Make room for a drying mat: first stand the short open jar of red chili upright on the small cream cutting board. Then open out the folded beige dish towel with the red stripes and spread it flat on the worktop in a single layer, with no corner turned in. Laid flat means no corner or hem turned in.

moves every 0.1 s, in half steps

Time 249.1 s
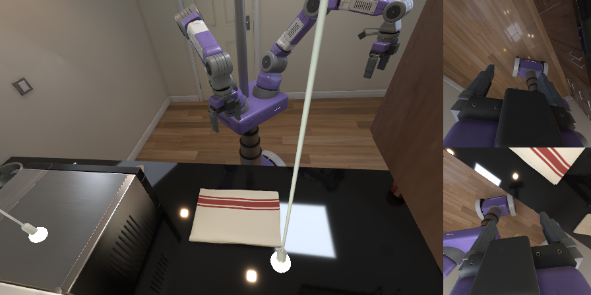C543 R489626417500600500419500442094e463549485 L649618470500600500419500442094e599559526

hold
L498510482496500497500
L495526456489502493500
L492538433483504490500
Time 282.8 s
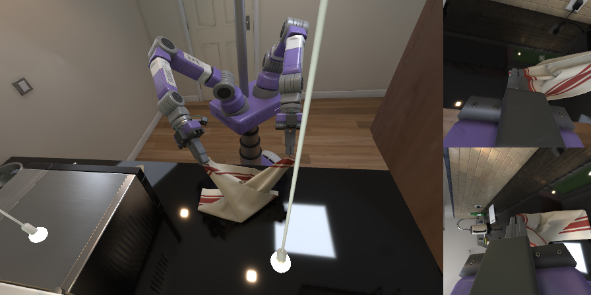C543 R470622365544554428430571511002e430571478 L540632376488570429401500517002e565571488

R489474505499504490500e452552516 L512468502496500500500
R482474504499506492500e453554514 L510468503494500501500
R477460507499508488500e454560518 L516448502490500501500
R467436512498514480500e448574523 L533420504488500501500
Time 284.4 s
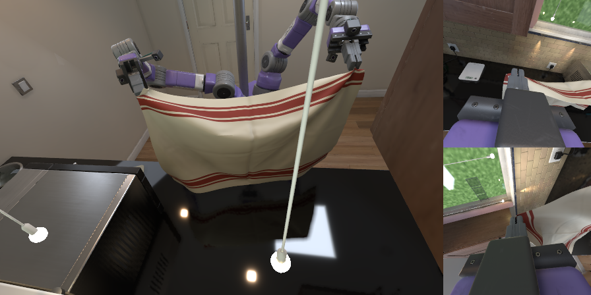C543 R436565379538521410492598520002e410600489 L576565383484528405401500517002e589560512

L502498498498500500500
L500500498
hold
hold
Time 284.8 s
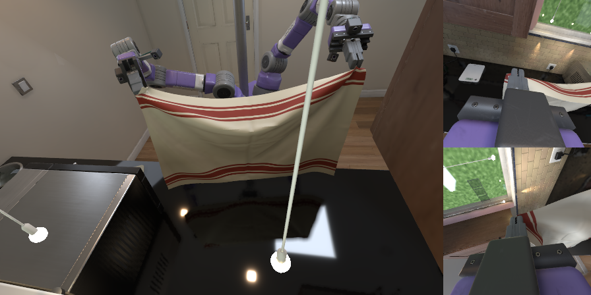C543 R436564379537521410492598520002e410600489 L576564383484527405401500517002e590560512

hold
hold
hold
hold
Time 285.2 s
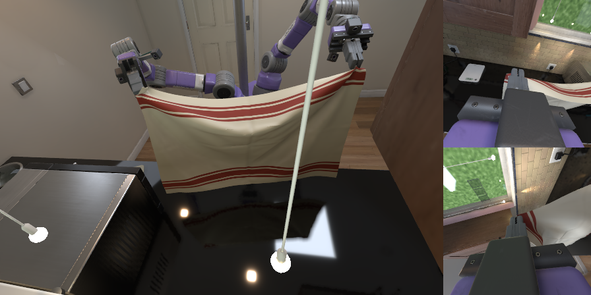C543 R436564379537521410492598520002e410600489 L576564383484527405401500517002e590560512

hold
hold
hold
hold
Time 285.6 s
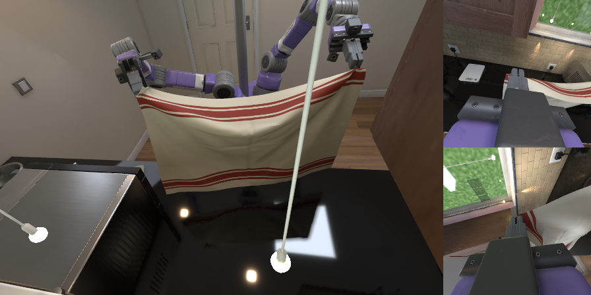C543 R436564379537521410492598520002e410600489 L576564383484528405401500517002e590560512

hold
hold
hold
hold
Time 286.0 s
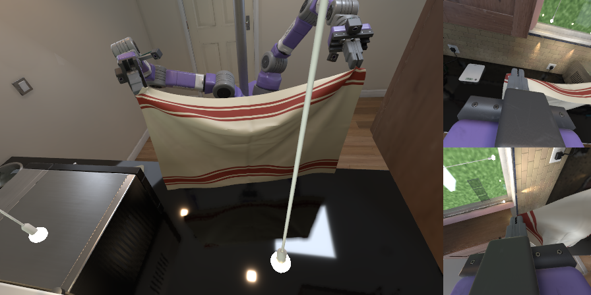C543 R436564379537521410492598520002e410600489 L576564383484528405401500517002e590560512

hold
hold
hold
hold
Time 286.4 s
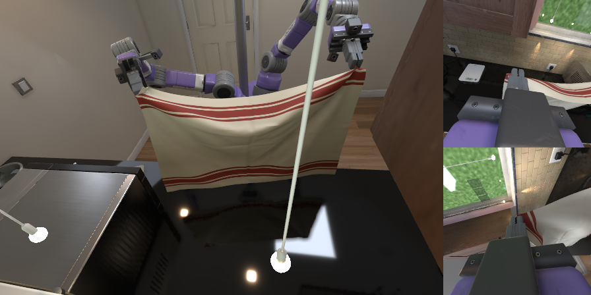C543 R436564379537521410492598520002e410600489 L576564383484528405401500517002e590560512

hold
hold
hold
hold
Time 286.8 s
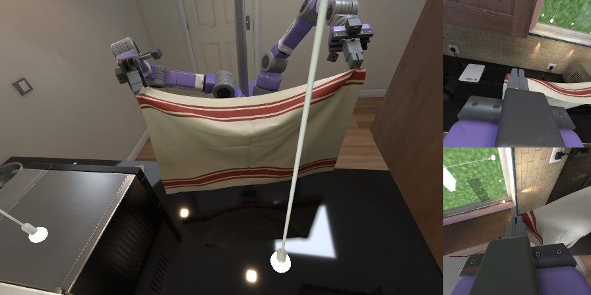C543 R436564379537521410492598520002e410600489 L576564383484528405401500517002e590560512

hold
hold
hold
hold
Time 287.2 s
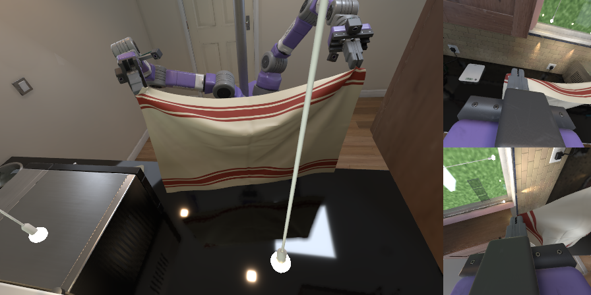C543 R436564379537521410492598520002e410600489 L576564383484528405401500517002e590560512

hold
hold
hold
hold
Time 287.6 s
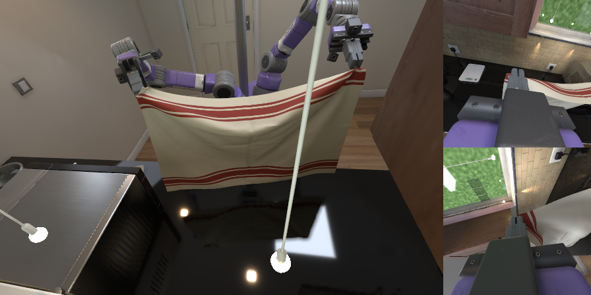C543 R436564379537521410492598520002e410600489 L576564383484528405401500517002e590560512

hold
hold
hold
hold
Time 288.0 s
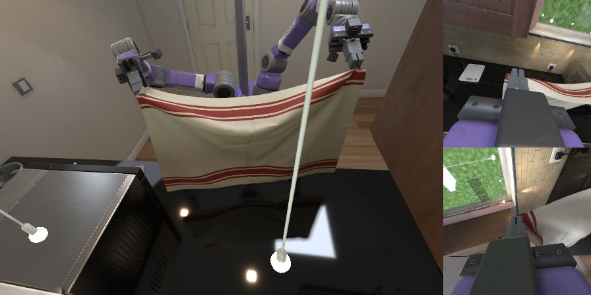C543 R436564379537521410492598520002e410600489 L576564383484528405401500517002e590560512

hold
hold
hold
hold
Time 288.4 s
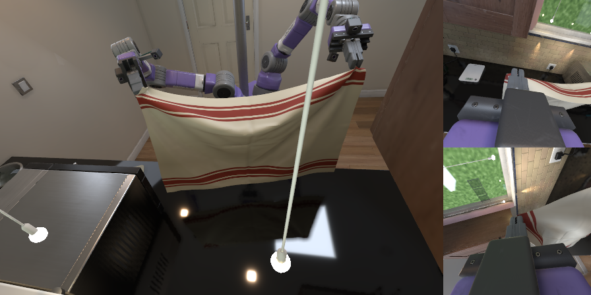C543 R436564379537521410492598520002e410600489 L576564383484528405401500517002e590560512

hold
hold
hold
hold
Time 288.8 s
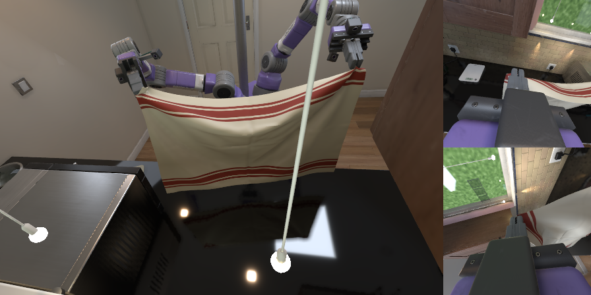C543 R436564379537521410492598520002e410600489 L576564383484528405401500517002e590560512

hold
hold
R497500476
R496502452
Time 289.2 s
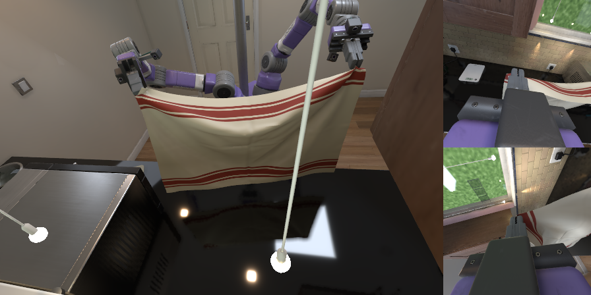C543 R436564377537521410492598520002e410600488 L576564383484527405401500517002e590560512

R496504438
R496502432
R496500432
R496502434
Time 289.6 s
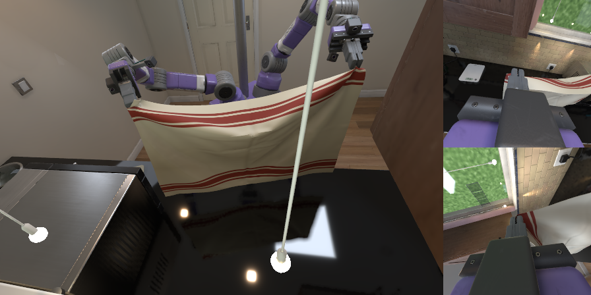C543 R435565363538521410492598520002e414598475 L576564383484527405401500517002e590560512

R497502440
R496502452
R499500474
R499500492
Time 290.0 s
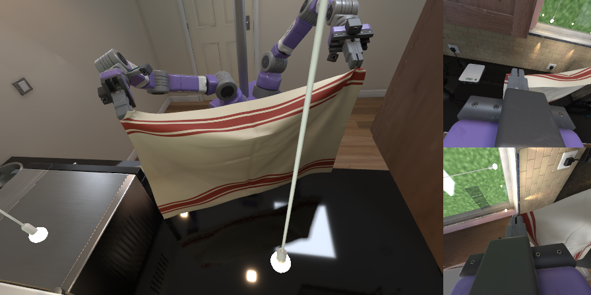C543 R435565352538521410492598520002e418597466 L576564383484528405401500517002e590560512

hold
hold
hold
hold
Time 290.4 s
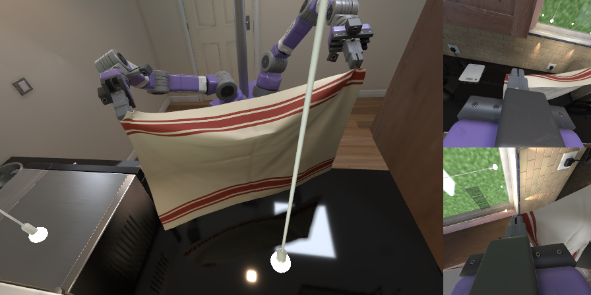C543 R434565352537521410492598520002e418597466 L576564383484528405401500517002e590560512

hold
R498498500
R498498500
hold
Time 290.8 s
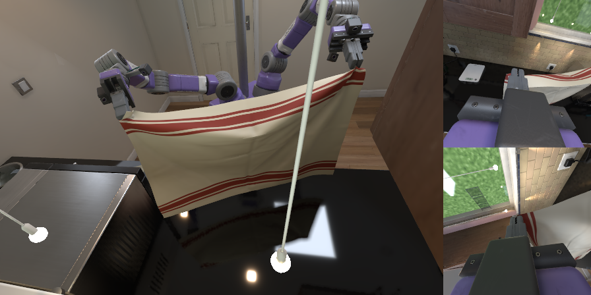C543 R434565352537521410492598520002e418597466 L576564383484528405401500517002e590560512

hold
hold
hold
Re501486510
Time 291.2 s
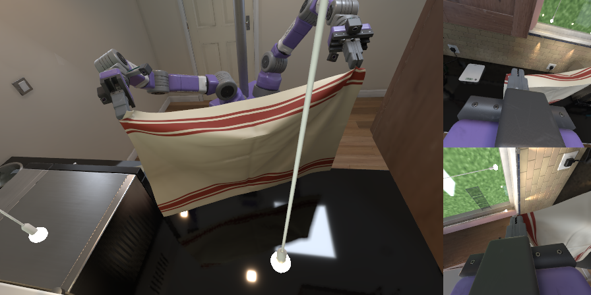C543 R434565352537521410492598520002e418597466 L576564383484528405401500517002e590560512

Re505468522
Re509458527
Re511456525
Re515458522
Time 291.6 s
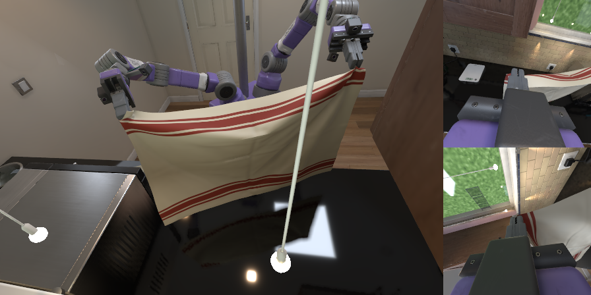C543 R434565352537521410492598520002e420588471 L576564383484527405401500517002e590560512

Re516460518
Re518462516
Re522462513
Re524464511
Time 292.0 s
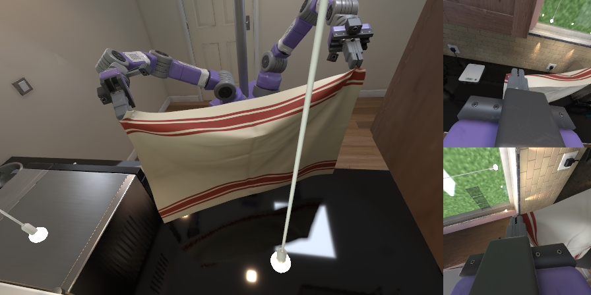C543 R434565352537521410492598520002e424580474 L576564383484527405401500517002e590560512

Re523466507
Re525468505
Re527470505
Re527470503
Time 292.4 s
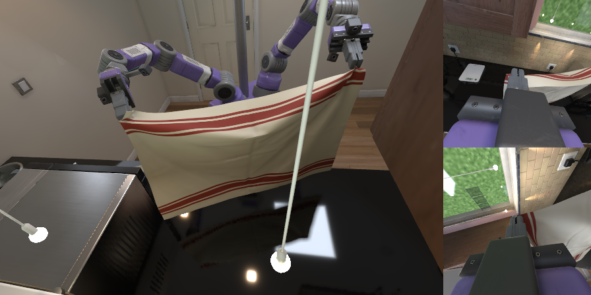C543 R434565352537521410492598520002e429573476 L576564383484528405401500517002e590560512

Re528470500
Re530470498
Re532472496
Re533474494
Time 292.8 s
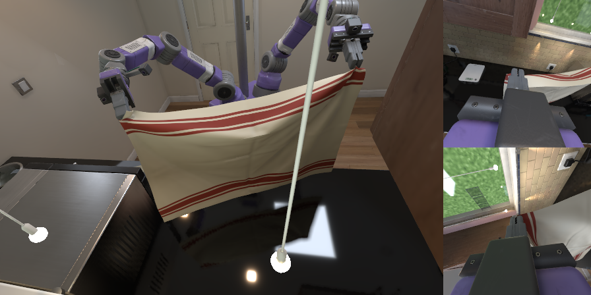C543 R434565352537521410492598520002e436566475 L576564383484528405401500517002e590560512

Re535476492
Re535478490
Re533482488
Re531484488
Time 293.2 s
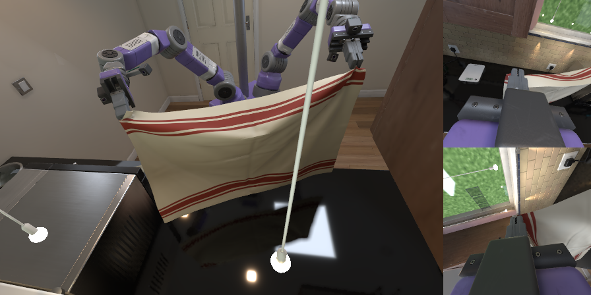C543 R434565352537521410492598520002e443561473 L576564383484527405401500517002e590560512

Re527488489
hold
hold
hold
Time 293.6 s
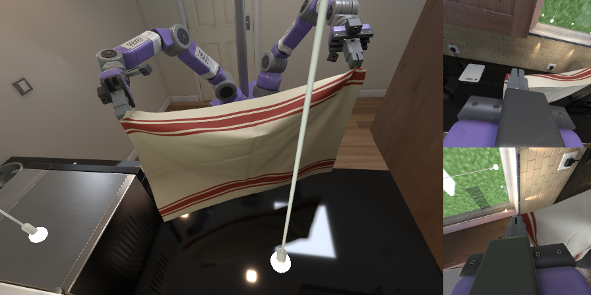C543 R434565352537521410492598520002e447560472 L576564383484528405401500517002e590560512

hold
hold
hold
hold
